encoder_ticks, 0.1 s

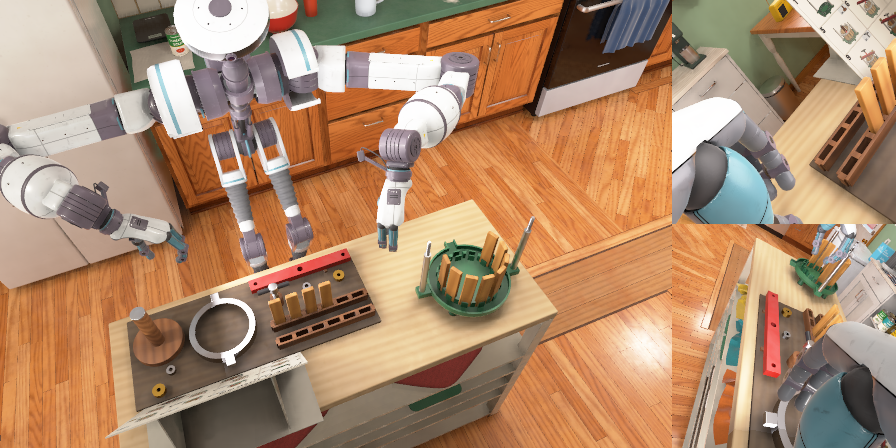R joints 69 92 -33 128 117 -64 -36, 490 -336 205, 0 0 -100, 35 94 0, 60, tips 21 18 153, 30 98 155, 6 98 154. L joints 111 67 -74 122 75 -67 30, 668 235 197, 0 -1 -100, -89 45 0, 26, tips 21 -35 153, 30 -81 155, 6 -81 154. Torso joints 423. Base. Camera 1389 -124 1252, -60 18 -78, 36 93 -6
2833,3098,1678,3509,3379,1318,1642,60,21,18,153,30,98,155,6,98,154,3310,2812,1209,3432,2903,1290,2388,26,21,-35,153,30,-81,155,6,-81,154,423,0,0,2048

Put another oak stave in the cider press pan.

2835,3100,1679,3510,3383,1318,1641,60,22,18,153,30,98,155,6,99,154,3329,2712,1188,3450,2794,1206,2602,26,22,-35,153,30,-81,155,6,-81,154,420,0,0,2048
